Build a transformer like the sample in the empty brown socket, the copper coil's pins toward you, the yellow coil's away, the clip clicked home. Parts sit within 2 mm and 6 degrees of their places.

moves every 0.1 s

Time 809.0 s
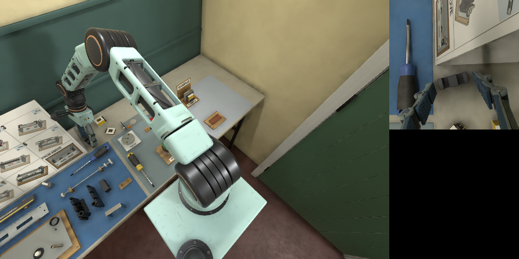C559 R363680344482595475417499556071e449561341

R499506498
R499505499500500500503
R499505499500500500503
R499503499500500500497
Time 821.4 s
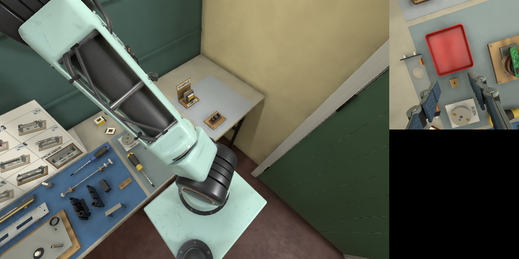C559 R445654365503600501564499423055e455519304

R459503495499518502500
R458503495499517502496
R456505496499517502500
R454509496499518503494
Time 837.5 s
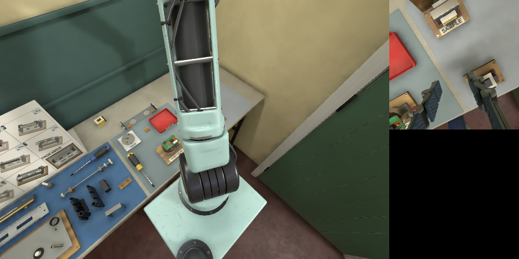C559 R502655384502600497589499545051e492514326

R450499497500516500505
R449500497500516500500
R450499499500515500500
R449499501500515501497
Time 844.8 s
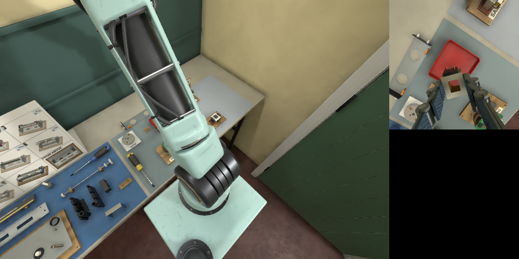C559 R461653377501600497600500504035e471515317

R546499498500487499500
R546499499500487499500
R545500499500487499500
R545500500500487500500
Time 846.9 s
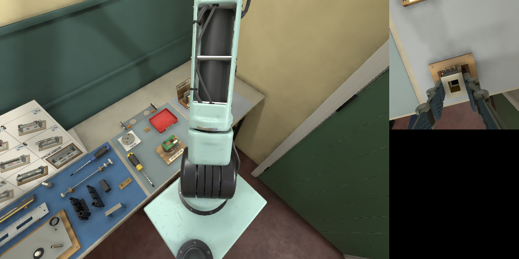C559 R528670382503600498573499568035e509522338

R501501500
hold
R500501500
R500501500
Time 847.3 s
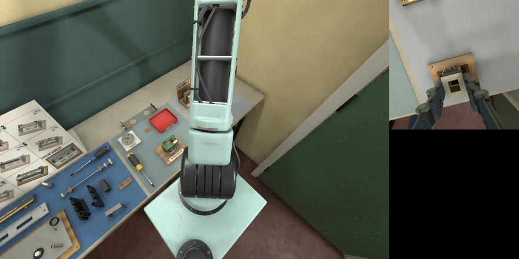C559 R528671382503600498573499568035e509522338

R500502500
hold
R500501501
R500501501
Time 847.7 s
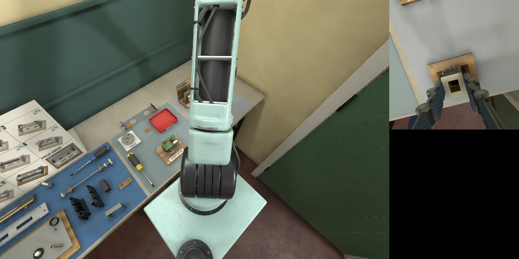C559 R528672382503600498573499568035e509522339

R500501500
R500501500
R500502500
R499502500
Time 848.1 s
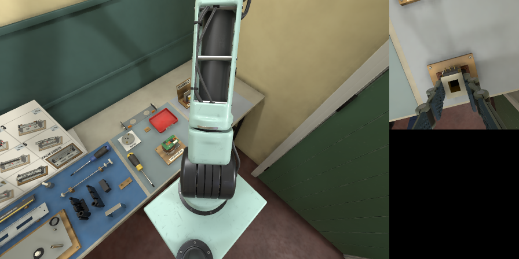C559 R528672382503600498573499568035e510523339

hold
R500501500
hold
R500501500
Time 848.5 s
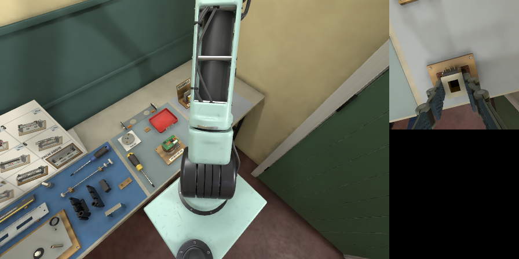C559 R528673382503600498573499568035e510523339

R500501500
R500502500
hold
R500500500
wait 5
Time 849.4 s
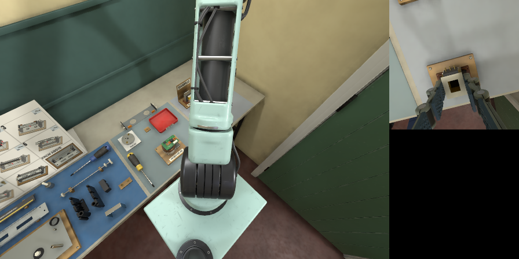C559 R528673382503600498573499568035e510523340

R500500500500499500515
R500500500500499500513
hold
hold
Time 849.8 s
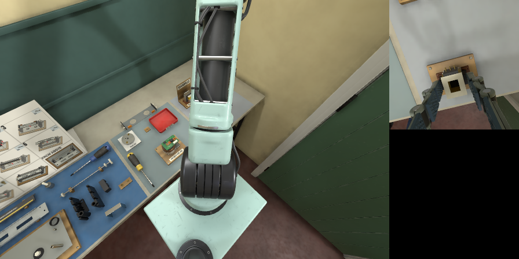C559 R528673382503600498572499569049e510523340

hold
hold
R500488500
R498476499500500500504
R492466496500497500500
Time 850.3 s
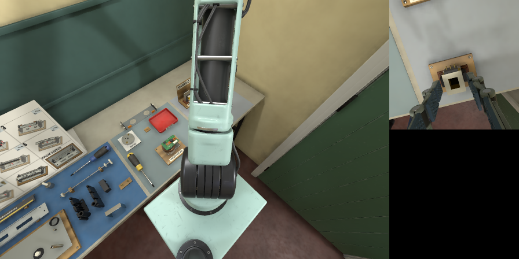C559 R527668382503600498572499569051e509520336

R484463491500494500507
R472469485500491500500
R462480479499488500504
R458488477499487500500
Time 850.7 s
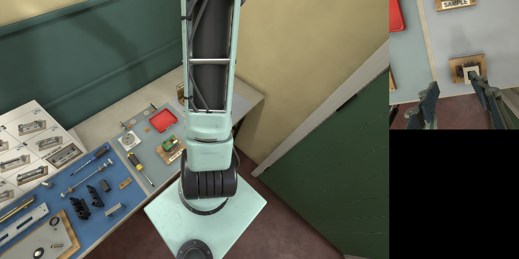C559 R516655376504600499563499578061e503510323

R456491476499486500503
R457494476500486501500
R458497475500485501500
R458499473499484500500
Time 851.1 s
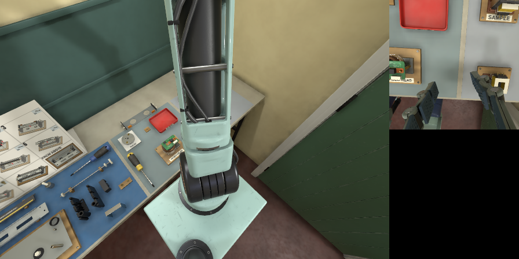C559 R496652365504600500544498590064e497506313

R458500473499484500504
R458500473499484501500
R459500472499483501500
R460501472500483500500
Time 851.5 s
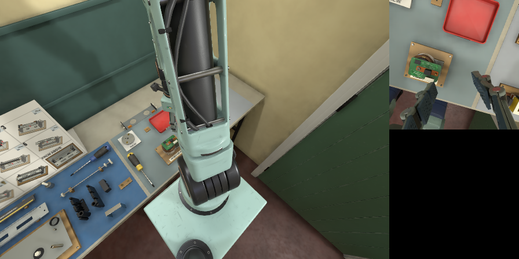C559 R480652355504600500524499597068e492504306

R458502472500483501500
R457501472499483501500
R457500472499483501503
R459500473499484501500
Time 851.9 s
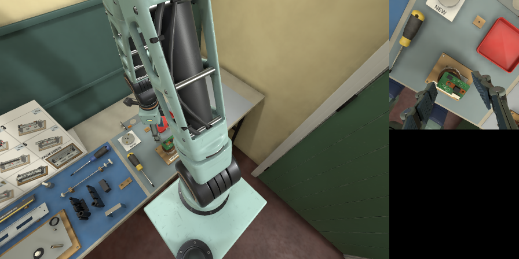C559 R460652342504600501497499600068e486503302

R460500473500484501500
R460499473500485500500
R458499472499485500500
R459500471499486501500
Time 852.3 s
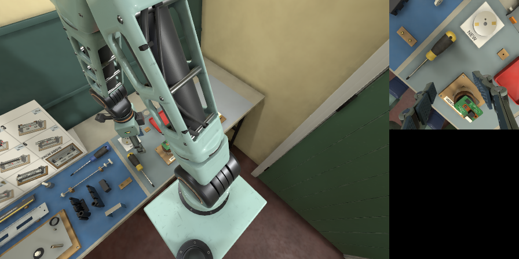C559 R439652328504600502470499596071e479505299

R460502470499487501500
R462505469500488501500
R463508467500488501500
R464510467499489501500
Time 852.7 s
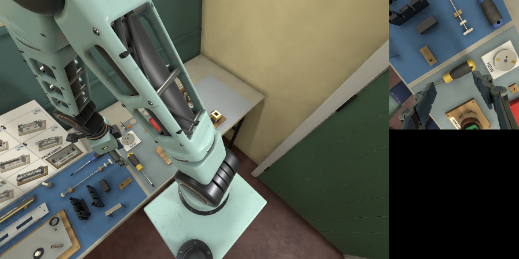C559 R422654313503600503453499588071e470508297

R465513466499490501500
R466516467500489500500
R467520469500489500500
R469526473500489501500e465522492
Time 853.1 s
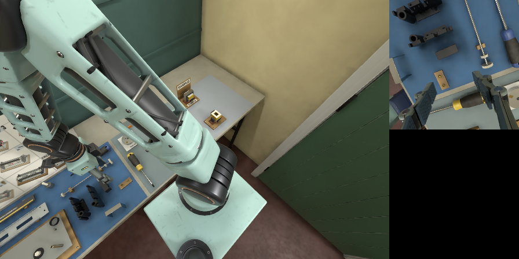C559 R406661298503600503439499579071e456515294

R473530479500489501500
R482528487499492501500
R491522494499496501500
R496511499500498501500
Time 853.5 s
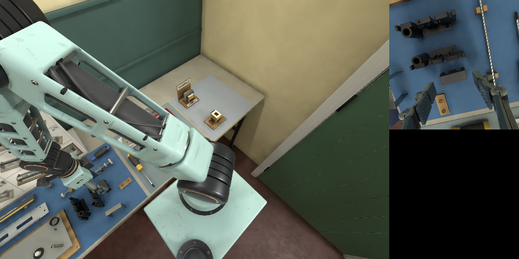C559 R398673291503600503430500571071e444524292

hold
R500500501500500501500
R501500501
hold
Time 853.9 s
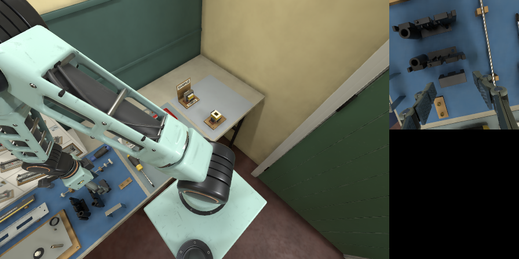C559 R397674291502600503429499571071e443525292

hold
R501503500
R502506499500500500503
R503509499500500500503
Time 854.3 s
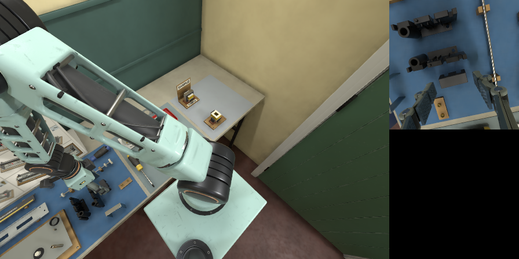C559 R398675291502600503429499571071e443525292

R503510500500501500503
R502512500500501500496
R501512500500500500500
R500509500
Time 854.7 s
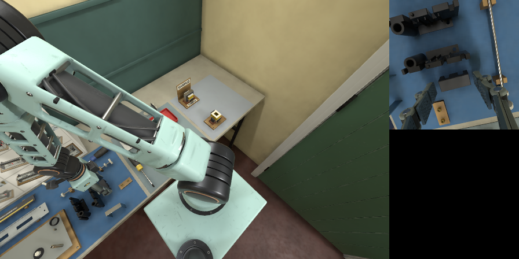C559 R399681291502600503430499571070e440528292

R499505500
R500503500
hold
hold
hold
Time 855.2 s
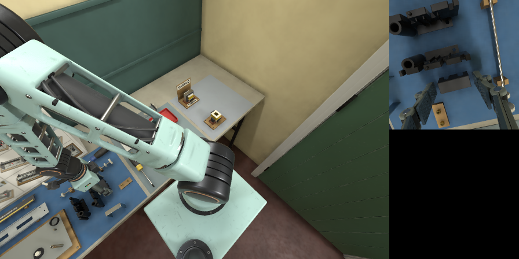C559 R398682291502600503430499571070e439529292

R500500500500500500475
hold
hold
hold
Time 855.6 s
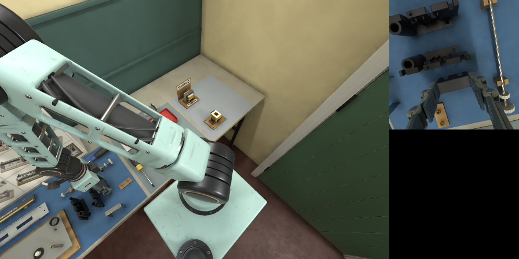C559 R398682291502600503430499571054e439529292

hold
hold
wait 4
R500489500
R501477500
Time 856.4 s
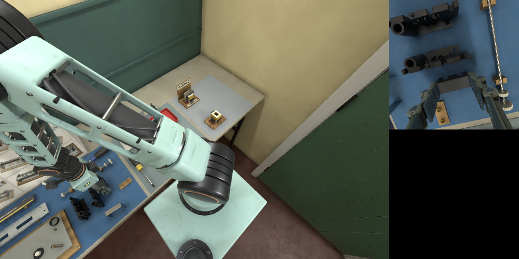C559 R399679291502600503430499571054e440528292

R503466502500502500500
R506461505500503500500
R514462512500505500500
R522469520500507499500
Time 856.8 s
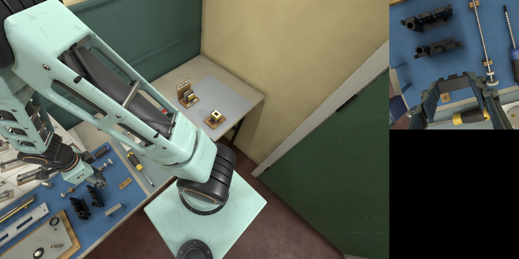C559 R402664294501600503433498574054e452517293

R526475525499509499500
R529478528500510499500
R531482529500510500500
R533485530500510500500
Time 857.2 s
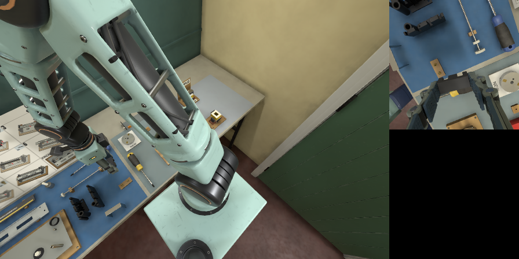C559 R414655306502600503444499583054e466509296

R533488530500511499500
R533490529500511499500
R534493527500512499500
R535495526500513499500
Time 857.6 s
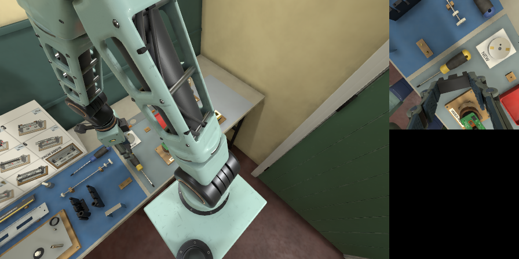C559 R432650321502600502462499593054e478505297

R535497524501513499500
R536499524501514499500
R537499525500514500500
R537498527500515500500
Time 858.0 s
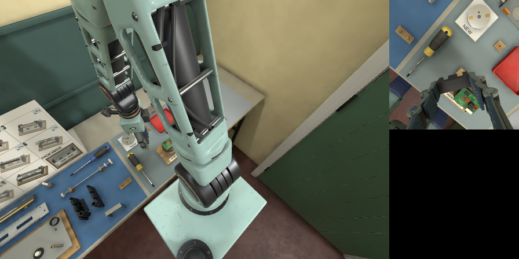C559 R448649332502600501482499598054e485503298

R537498526500516499500
R537498526501516499500
R538499527501516499500
R538500526500516499500
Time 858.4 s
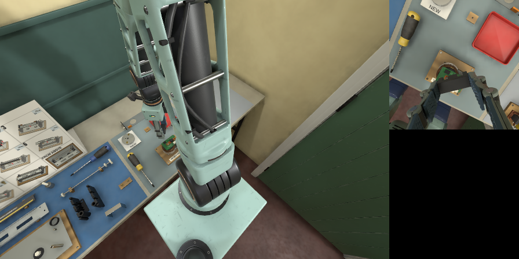C559 R466649345503600500507499600054e491502300

R537500526500516499500
R537499527501516499500
R536499527501515499500
R536499526500515500500
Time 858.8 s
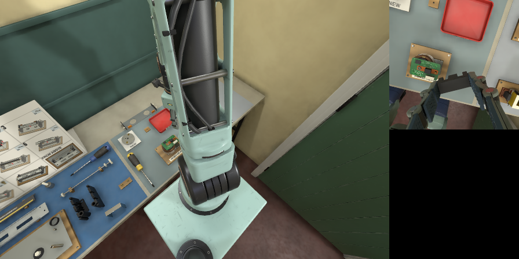C559 R483649357503600500531499595054e495503305

R537499526500515500500
R537499525500514499500e504505513
R538500524501514499500
R538502523501513499500
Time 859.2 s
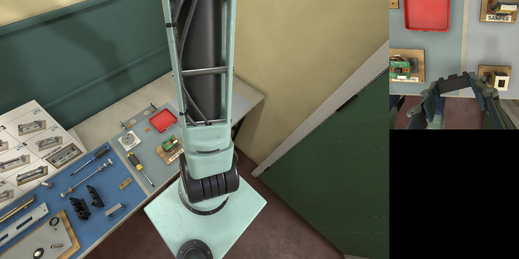C559 R498648366503600499549500587054e498505310

R540505521501513499500
R540508520500512500500
R540511519500511500500
R539515519500511499500
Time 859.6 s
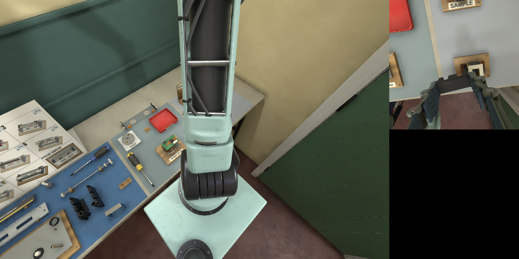C559 R516652375502600498564500577054e503509320

R533522517501509499500
R526528514501507499500
R516527509501505500500
R508520505
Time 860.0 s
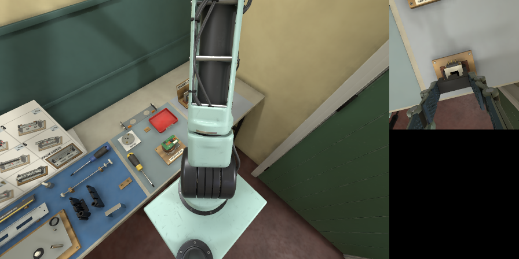C559 R528664381503600498573500569054e508517332

R503510502
hold
hold
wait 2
R499500500
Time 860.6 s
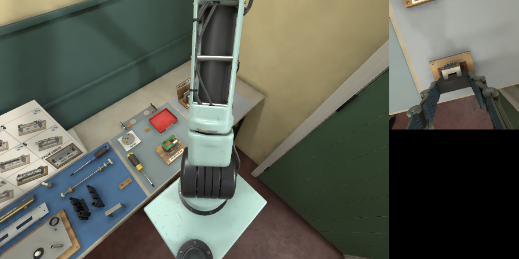C559 R529666382503600498573499569054e509519334

R499501500
R499501500
R499501500
R499501500
